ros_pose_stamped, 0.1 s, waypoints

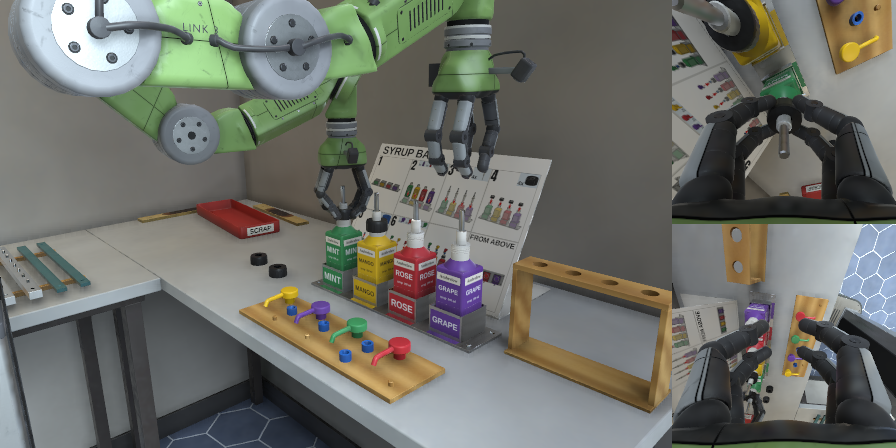R 497 -179 1100, 0 0 -100, -96 -29 0, 32, tips 18 -24 146, 18 24 146, -18 24 146, -18 -24 147. L 526 168 961, 0 0 -100, -94 35 0, 16, tips 19 16 145, 18 -16 145, -18 -15 145, -18 16 145. Base. Camera -41 -700 1220, 51 82 -27, 84 -54 -3
right_pose: {position: {x: 0.4966, y: -0.1792, z: 1.1000}, orientation: {x: -0.804, y: 0.595, z: 0.000, w: 0.001}}
right_gripper: {position: 0.0319}
right_thumb: {thumb_x: 0.0181, thumb_y: -0.0237, thumb_z: 0.1463}
right_index: {index_x: 0.0184, index_y: 0.0241, index_z: 0.1461}
right_middle: {middle_x: -0.0184, middle_y: 0.0236, middle_z: 0.1461}
right_ring: {ring_x: -0.0184, ring_y: -0.0236, ring_z: 0.1469}
left_pose: {position: {x: 0.5255, y: 0.1684, z: 0.9608}, orientation: {x: -0.569, y: 0.822, z: 0.003, w: 0.000}}
left_gripper: {position: 0.0163}
left_thumb: {thumb_x: 0.0194, thumb_y: 0.0160, thumb_z: 0.1448}
left_index: {index_x: 0.0184, index_y: -0.0162, index_z: 0.1449}
left_middle: {middle_x: -0.0184, middle_y: -0.0147, middle_z: 0.1448}
left_ring: {ring_x: -0.0184, ring_y: 0.0159, ring_z: 0.1451}
base: {forward: 0.0000, left: 0.0000, turn_left: 0.000}

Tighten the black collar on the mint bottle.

right_pose: {position: {x: 0.4970, y: -0.1783, z: 1.0999}, orientation: {x: -0.808, y: 0.589, z: 0.000, w: -0.003}}
right_gripper: {position: 0.0321}
right_thumb: {thumb_x: 0.0181, thumb_y: -0.0236, thumb_z: 0.1463}
right_index: {index_x: 0.0184, index_y: 0.0247, index_z: 0.1461}
right_middle: {middle_x: -0.0184, middle_y: 0.0234, middle_z: 0.1460}
right_ring: {ring_x: -0.0184, ring_y: -0.0225, ring_z: 0.1459}
left_pose: {position: {x: 0.5255, y: 0.1684, z: 0.9588}, orientation: {x: -0.253, y: 0.967, z: 0.001, w: -0.001}}
left_gripper: {position: 0.0013}
left_thumb: {thumb_x: 0.0188, thumb_y: -0.0039, thumb_z: 0.1350}
left_index: {index_x: 0.0184, index_y: 0.0140, index_z: 0.1288}
left_middle: {middle_x: -0.0184, middle_y: 0.0146, middle_z: 0.1288}
left_ring: {ring_x: -0.0184, ring_y: -0.0149, ring_z: 0.1280}
base: {forward: -0.0001, left: -0.0006, turn_left: 0.001}
